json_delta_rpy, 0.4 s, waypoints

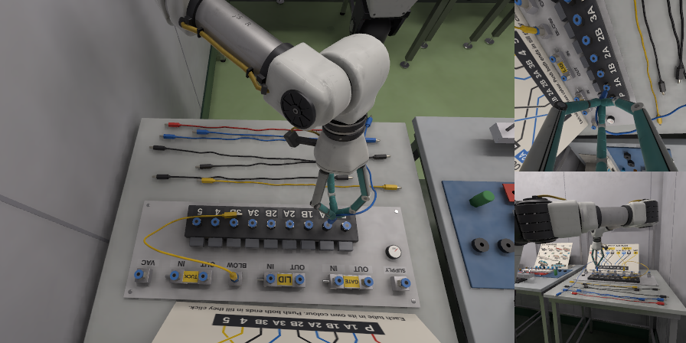R 604 -229 121, 35 11 -93, -54 83 -10, 0, tips 0 -4 200, 3 4 200, -3 6 200. Base. Camera 762 -381 654, -43 0 -90, 3 100 -1

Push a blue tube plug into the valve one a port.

{"arm": {"position": {"x": 1.0, "y": -1.7, "z": -7.5}, "rotation": {"roll": 1.3, "pitch": -1.5, "yaw": 0.0}, "grip": 0.04, "thumb": {"thumb_x": 0.0, "thumb_y": 11.9, "thumb_z": -4.4}, "index": {"index_x": -12.2, "index_y": -9.4, "index_z": -6.0}, "middle": {"middle_x": 11.6, "middle_y": -10.5, "middle_z": -6.0}}}
